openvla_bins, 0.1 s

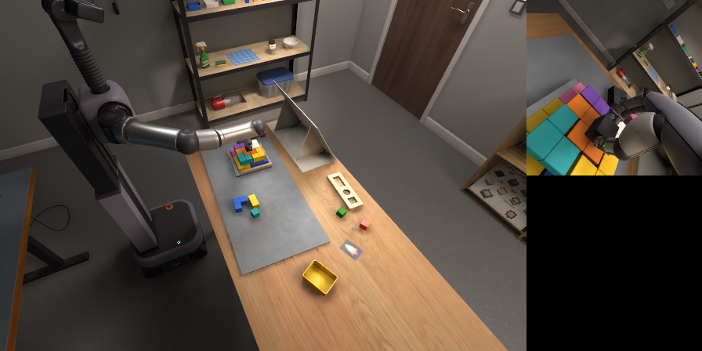R -70 -145 1294, 0 66 76, -36 -70 61, 24, tips 13 20 104, 20 57 106, 6 57 105, -8 36 46. Base. Camera 1820, -1 -65 -76

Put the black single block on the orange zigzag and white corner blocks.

129 128 128 128 128 128 28 128 128 128 128 128 128 128 128 128 128 128 128 128 128 128
